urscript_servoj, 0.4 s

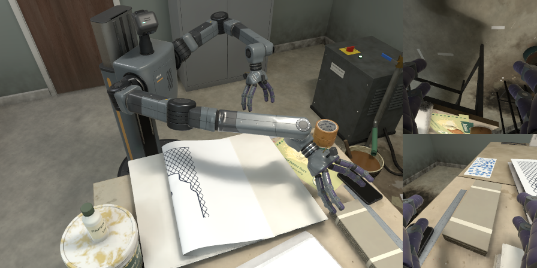R joints 101 15 -113 37 -130 46 -18, 1033 -251 123, 85 -37 -37, -40 -92 0, 151, tips 22 -85 176, 22 86 176, -22 86 176, -22 -85 176. L joints 126 80 -123 118 -80 70 101, 536 233 29, 24 -24 -94, 44 89 -12, 140, tips 22 80 176, 22 -80 176, -22 -80 176, -22 80 176. Torso joints 387. Camera 925 -1021 967, -38 64 -66, 88 47 -5
servoj([1.7662, 0.2641, -1.9667, 0.6529, -2.2629, 0.7980, -0.3151]) # right
rq_move(0) # right
set_thumb([0.022, -0.085, 0.176]) # right
set_index([0.022, 0.086, 0.176]) # right
set_middle([-0.022, 0.086, 0.176]) # right
set_ring([-0.022, -0.085, 0.176]) # right
servoj([2.2017, 1.3943, -2.1504, 2.0587, -1.4023, 1.2168, 1.7556]) # left
rq_move(19) # left
set_thumb([0.022, 0.080, 0.176]) # left
set_index([0.022, -0.080, 0.176]) # left
set_middle([-0.022, -0.080, 0.176]) # left
set_ring([-0.022, 0.080, 0.176]) # left
set_torso([0.387])

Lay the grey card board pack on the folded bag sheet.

servoj([1.7764, 0.2642, -1.9727, 0.6544, -2.2496, 0.8003, -0.3219]) # right
set_thumb([0.022, -0.086, 0.175]) # right
set_index([0.022, 0.085, 0.176]) # right
set_ring([-0.022, -0.086, 0.176]) # right
servoj([2.2287, 1.3913, -2.1633, 2.0568, -1.3907, 1.2255, 1.7552]) # left
rq_move(18) # left
set_index([0.022, -0.079, 0.176]) # left
set_middle([-0.022, -0.079, 0.176]) # left
set_torso([0.372])
